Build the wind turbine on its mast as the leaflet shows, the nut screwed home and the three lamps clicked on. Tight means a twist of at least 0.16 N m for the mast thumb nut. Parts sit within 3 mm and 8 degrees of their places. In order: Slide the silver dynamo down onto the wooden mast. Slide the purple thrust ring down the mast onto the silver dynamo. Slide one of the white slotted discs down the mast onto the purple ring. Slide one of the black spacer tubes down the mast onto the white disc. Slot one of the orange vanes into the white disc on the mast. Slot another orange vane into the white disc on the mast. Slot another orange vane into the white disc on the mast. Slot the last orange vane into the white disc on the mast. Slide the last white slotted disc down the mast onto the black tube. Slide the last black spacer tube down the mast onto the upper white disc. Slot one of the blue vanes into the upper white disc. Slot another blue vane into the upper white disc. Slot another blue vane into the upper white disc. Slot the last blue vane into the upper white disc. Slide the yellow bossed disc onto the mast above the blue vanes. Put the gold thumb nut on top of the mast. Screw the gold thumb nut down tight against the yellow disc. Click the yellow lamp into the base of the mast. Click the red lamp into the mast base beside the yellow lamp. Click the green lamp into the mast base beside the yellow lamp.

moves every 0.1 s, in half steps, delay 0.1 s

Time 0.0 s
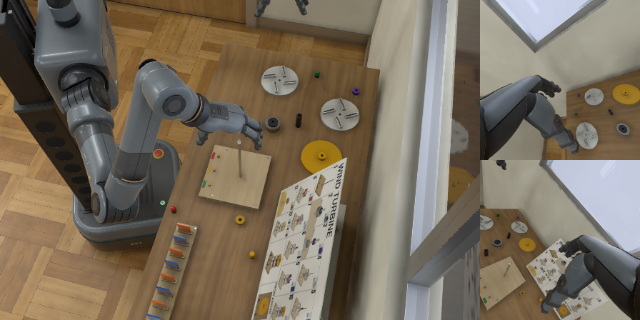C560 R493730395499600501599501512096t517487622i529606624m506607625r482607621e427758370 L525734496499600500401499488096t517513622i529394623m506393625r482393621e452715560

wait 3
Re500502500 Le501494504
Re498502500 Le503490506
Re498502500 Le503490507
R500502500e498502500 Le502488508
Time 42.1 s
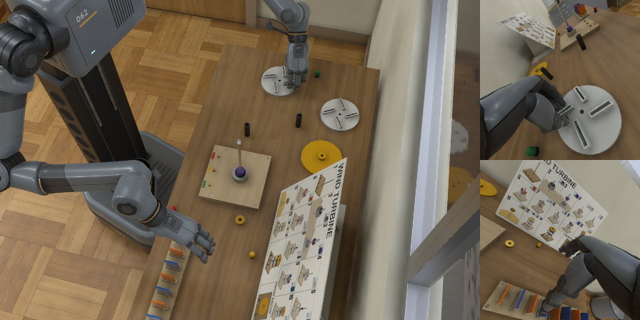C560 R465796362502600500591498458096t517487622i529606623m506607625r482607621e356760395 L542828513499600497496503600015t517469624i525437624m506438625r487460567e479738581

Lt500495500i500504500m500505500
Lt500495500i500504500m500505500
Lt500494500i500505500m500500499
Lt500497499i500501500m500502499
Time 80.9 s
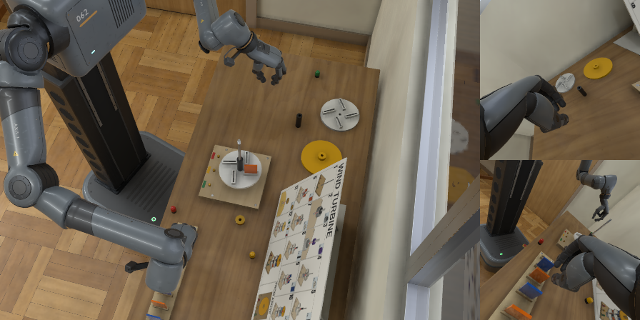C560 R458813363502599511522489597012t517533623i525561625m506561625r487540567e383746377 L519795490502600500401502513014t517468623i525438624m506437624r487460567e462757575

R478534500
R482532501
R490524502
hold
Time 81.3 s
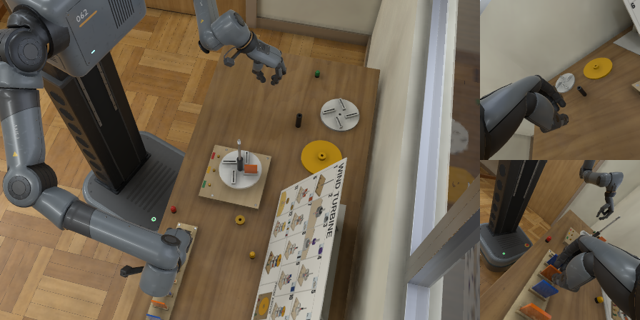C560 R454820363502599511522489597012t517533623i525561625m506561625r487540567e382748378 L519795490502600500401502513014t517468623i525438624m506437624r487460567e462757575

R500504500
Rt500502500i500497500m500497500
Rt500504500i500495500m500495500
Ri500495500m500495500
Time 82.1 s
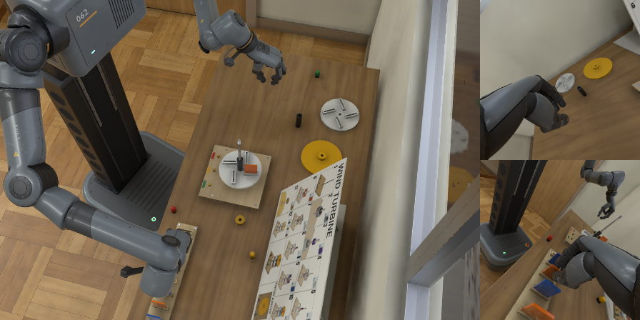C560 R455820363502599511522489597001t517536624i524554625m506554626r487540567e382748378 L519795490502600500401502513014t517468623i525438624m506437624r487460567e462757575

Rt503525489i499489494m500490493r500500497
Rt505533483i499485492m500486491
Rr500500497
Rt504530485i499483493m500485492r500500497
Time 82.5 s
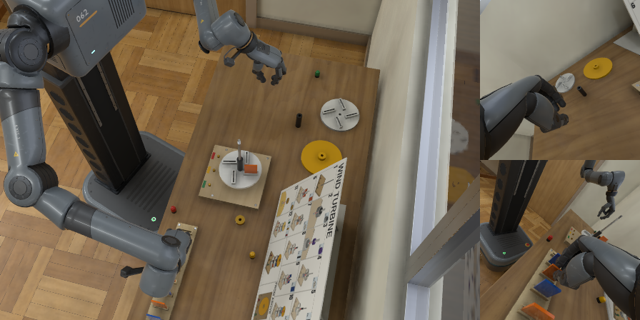C560 R455820363502599511522489597000t517540622i524554624m506553624r487541563e382748378 L519795490502600500401502513014t517468623i525438624m506437624r487460567e462757575

Rr500500497
Ri499483492r500500497
R500496500
R500482500t505530485r500501497e494490491
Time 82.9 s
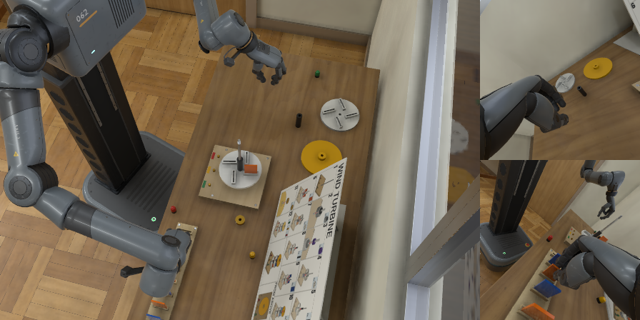C560 R455820364502599511522489597000t517539623i524554624m506553624r487541560e382748378 L519795490502600500401502513014t517468623i525438624m506437624r487460567e462757575

R500466502e487484486
R505448507500502500500
R509434513502508500500r500501499
R515418524502518500500
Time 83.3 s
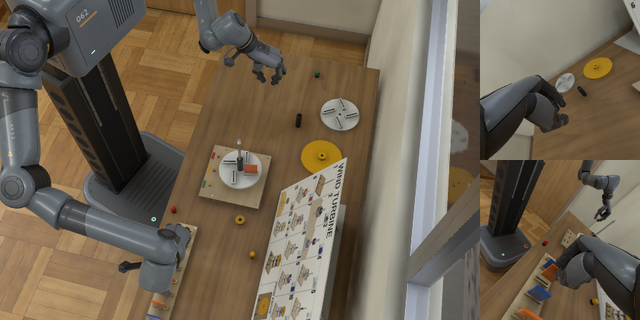C560 R456810365502599511525489596000t517539623i524554624m506553624r487542557e377745375 L519795490502600500401502513014t517468623i525438624m506437624r487460567e462757575

R523412536500528500500
R542432557500546500500
R557460574500564500500
R567482585502572500500
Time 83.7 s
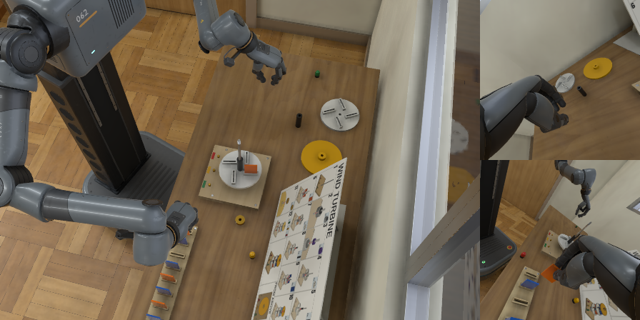C560 R464795376505600509555490583000t517539623i524554624m506553624r486542557e368744376 L519795490502600500401502513014t517468623i525438624m506437624r487460567e462757575

R574492587502574500500
R573498592500574498500
R572496596500574498500
R572496596499574496500e526574562
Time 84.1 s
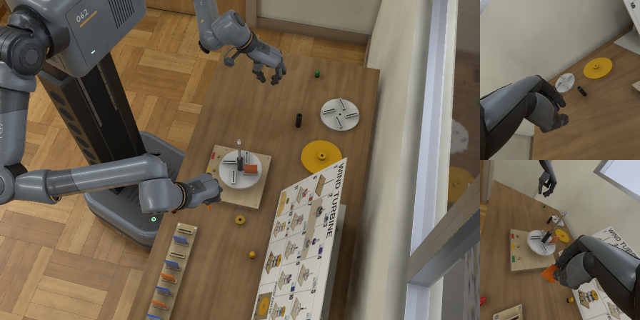C560 R480794395508600506590491542000t517539623i524554624m506553624r486542557e366751382 L519795490502600501401502513014t517468623i525438624m506437624r487460567e462757575

R573498592499570496500e547590585
R557506583499556496500
R538518570498538498500
R519530545498518498500
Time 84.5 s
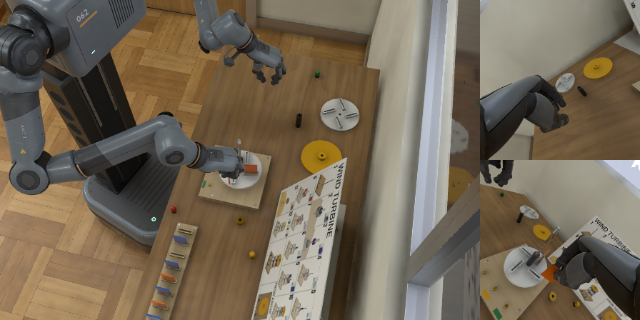C560 R492795412511599502599489503000t517539623i524554624m506553624r486542557e375767398 L519795490502600500401502513014t517468623i525438624m506437624r487460567e462757575

R509536523
R501524506
hold
R500502500
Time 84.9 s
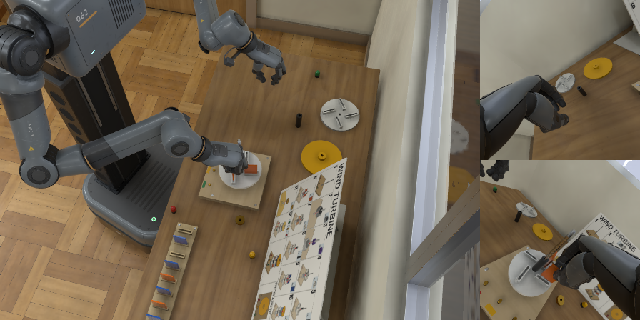C560 R493800415511599501599489500000t517539623i524554624m506553624r486542557e375769401 L519795490502600500401502513014t517468623i525438624m506437624r487460567e462757575

hold
hold
R500508500502504502500
R500514502504506501500
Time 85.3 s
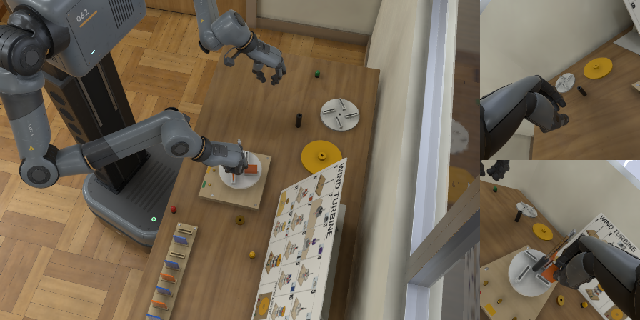C560 R493800415511599501599489499000t517539623i524554624m506553624r486542557e376769402 L519795490502600500401502513014t517468623i525438624m506437624r487460567e462757575

R500516502504504501500
R500512502
R500508500
R502504500
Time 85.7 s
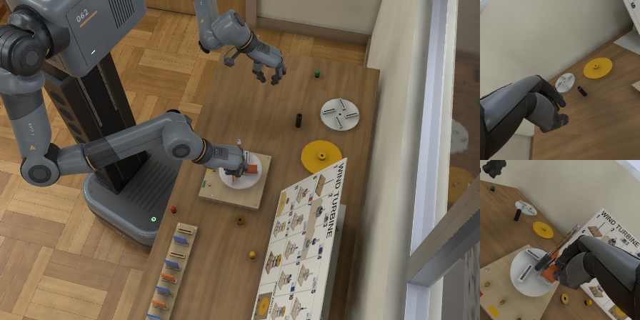C560 R493803415511599503599489497000t517539623i524554624m506553624r486542557e375770403 L519795490502600500401502513014t517468623i525438624m506437624r487460567e462757575

R500504500
R498504502
hold
R496504501
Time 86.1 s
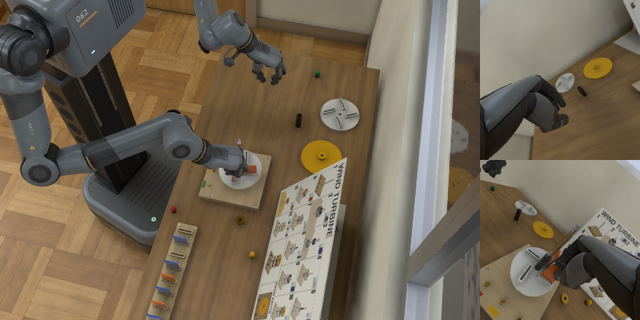C560 R493803415511599503599489497000t517539623i524554624m506553624r486542557e375770403 L519795490502600500401502513014t517468623i525438624m506437624r487460567e462757575

hold
R500506498
hold
R502508502
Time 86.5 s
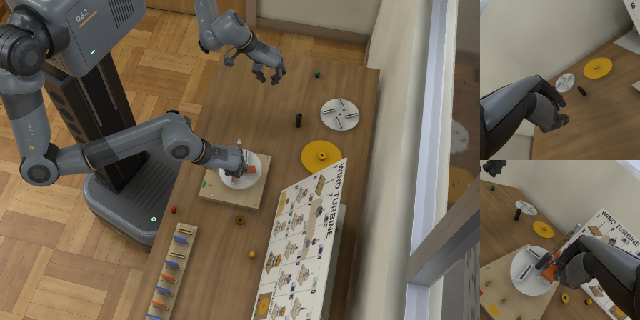C560 R493803415511599503599489497000t517539623i524554624m506553624r486542557e375770403 L519795490502600500401502513014t517468623i525438624m506437624r487460567e462757575

hold
R500508502
hold
hold
R498500502
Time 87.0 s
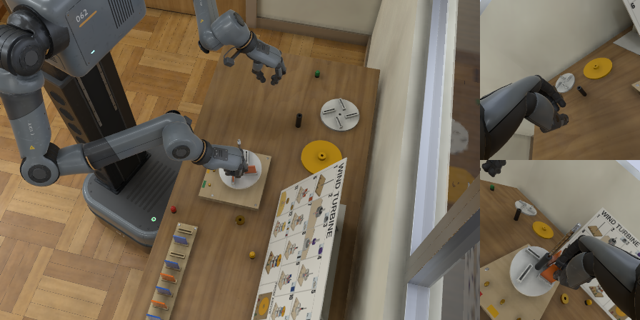C560 R493803415511599503599489497000t517539623i524554624m506553624r486542557e375770403 L518795490502600500401502513014t517468623i525438624m506437624r487460567e462757575

R498492500
R500486500
R502482498
R500486500
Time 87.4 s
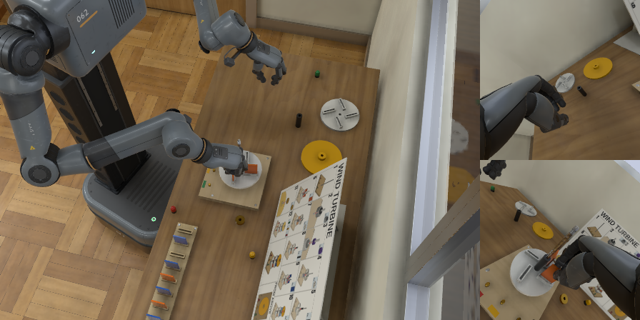C560 R493801415510599503599490497000t517539623i524554624m506553624r486542557e376769402 L519795490502600500401502513014t517468623i525438624m506437624r487460567e462757575

hold
hold
hold
hold
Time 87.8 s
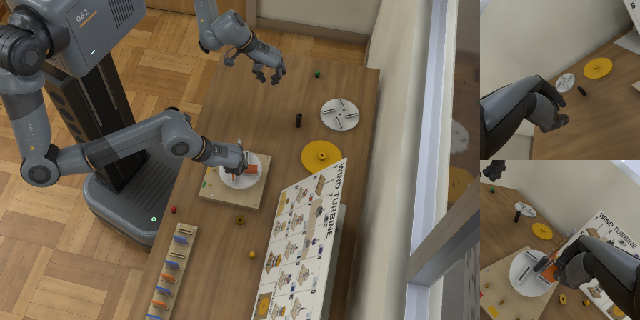C560 R493800415511599503599490497000t517539623i524554624m506553624r486542557e376769402 L519795490502600500401502513014t517468623i525438624m506437624r487460567e462757575

R498506500500502500500
R496512503498504500500
R496514503
R498514502
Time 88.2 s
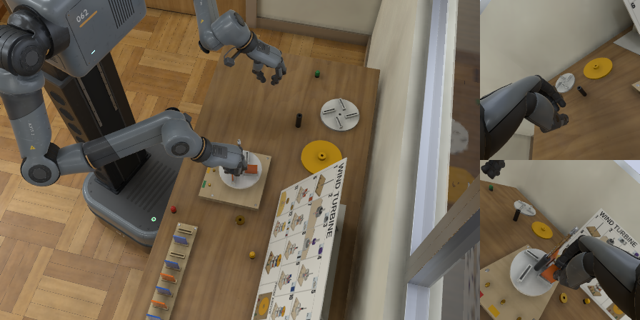C560 R493802415510599502599490496000t517539623i524554624m506553624r486542557e375770404 L519795490502600500401502513014t517468623i525438624m506437624r487460567e462757575

R500510502
hold
hold
R498500498
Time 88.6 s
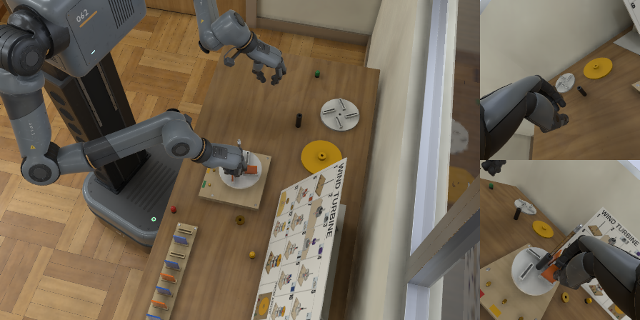C560 R493804416510599502599490496000t517539623i524554624m506553624r486542557e375770404 L519795490502600500401502513014t517468623i525438624m506437624r487460567e462757575

hold
R499500496
R504502497
R504502501
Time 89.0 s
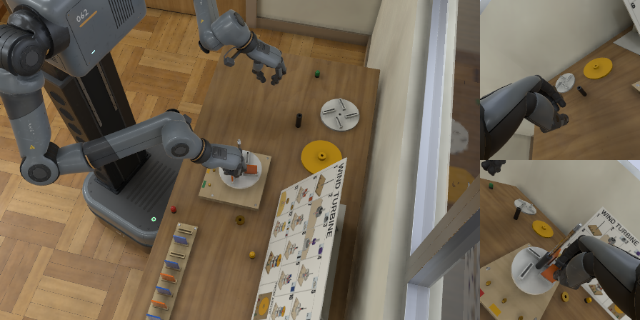C560 R493804415510599502599490496000t517539623i524554624m506553624r486542557e375770404 L519795490502600500401502513014t517468623i525438624m506437624r487460567e462757575

R501504504
R498506502
hold
hold
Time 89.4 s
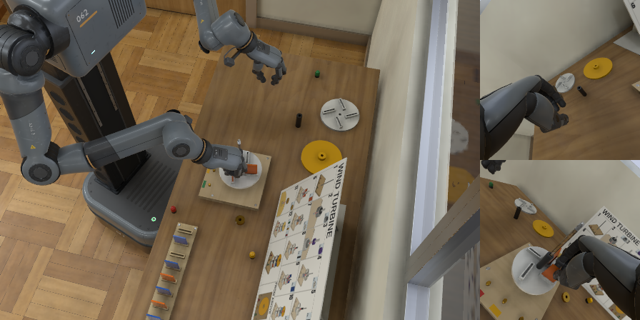C560 R493805416510599502599490496000t517539623i524554624m506553624r486542557e375770404 L519795490502600500401502513014t517468623i525438624m506437624r487460567e462757575

hold
Rt506530485i499483492m500486492r500501499
hold
R498502500
